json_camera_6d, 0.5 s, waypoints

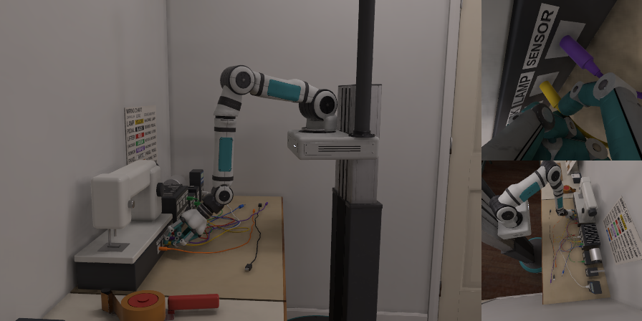R -244 296 1502, -71 70 -9, 66 60 -45, 23, tips 0 24 113, 9 -3 132, -16 -18 81, -8 5 132, -27 -8 147. Base. Camera 561, 0 -99 -15
{"arm": {"position": [-0.244, 0.296, 1.502], "rotation": [0.262, 0.378, 0.888, 0.658, 0.603, -0.451], "gripper": 0.023, "thumb": [0.000, 0.024, 0.113], "index": [0.009, -0.003, 0.132], "middle": [-0.016, -0.018, 0.081], "ring": [-0.008, 0.005, 0.132], "little": [-0.027, -0.008, 0.147]}, "base": [0.000, 0.000, 0.000]}

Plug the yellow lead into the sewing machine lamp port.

{"arm": {"position": [-0.240, 0.296, 1.502], "rotation": [0.259, 0.380, 0.888, 0.659, 0.602, -0.450], "gripper": 0.026, "thumb": [0.000, 0.028, 0.107], "index": [0.009, -0.003, 0.131], "middle": [-0.015, -0.018, 0.083], "ring": [-0.008, 0.007, 0.132], "little": [-0.027, -0.008, 0.147]}, "base": [0.000, 0.000, -0.001]}
